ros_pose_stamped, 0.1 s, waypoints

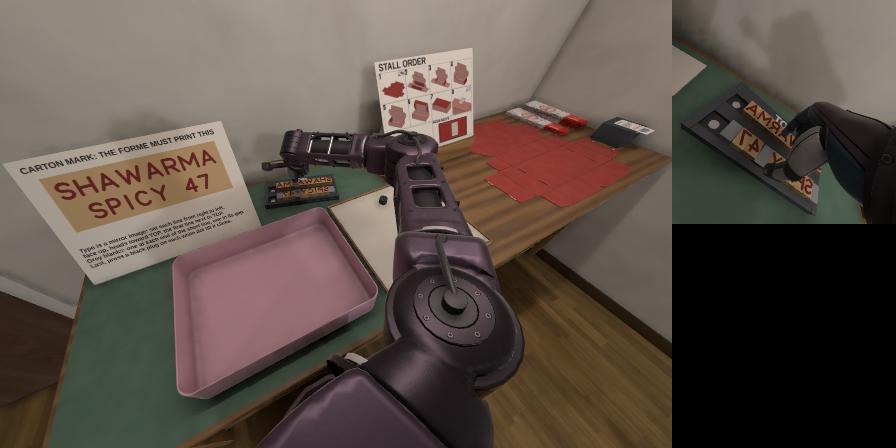R 570 -413 69, 0 0 -100, 79 -61 -1, 29, tips 13 10 105, 13 68 105, 5 37 62, -8 34 55, -18 33 49. Base. Head -49 49. Camera 102 -62 523, 43 -50 -75, -76 -65 0
pose: {position: {x: 0.5703, y: -0.4125, z: 0.0693}, orientation: {x: -0.899, y: -0.439, z: 0.001, w: 0.003}}
gripper: {position: 0.0290}
thumb: {thumb_x: 0.0131, thumb_y: 0.0104, thumb_z: 0.1046}
index: {index_x: 0.0128, index_y: 0.0676, index_z: 0.1054}
middle: {middle_x: 0.0050, middle_y: 0.0366, middle_z: 0.0625}
ring: {ring_x: -0.0081, ring_y: 0.0341, ring_z: 0.0551}
little: {little_x: -0.0182, little_y: 0.0332, little_z: 0.0494}
base: {forward: 0.0000, left: 0.0000, turn_left: 0.000}
head: {pan: -0.860, tilt: 0.849}

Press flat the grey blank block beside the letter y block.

pose: {position: {x: 0.5707, y: -0.4115, z: 0.0688}, orientation: {x: -0.897, y: -0.441, z: -0.003, w: 0.001}}
gripper: {position: 0.0298}
thumb: {thumb_x: 0.0130, thumb_y: 0.0106, thumb_z: 0.1046}
index: {index_x: 0.0127, index_y: 0.0676, index_z: 0.1053}
middle: {middle_x: 0.0050, middle_y: 0.0366, middle_z: 0.0626}
ring: {ring_x: -0.0081, ring_y: 0.0344, ring_z: 0.0551}
little: {little_x: -0.0183, little_y: 0.0328, little_z: 0.0480}
head: {pan: -0.858, tilt: 0.849}
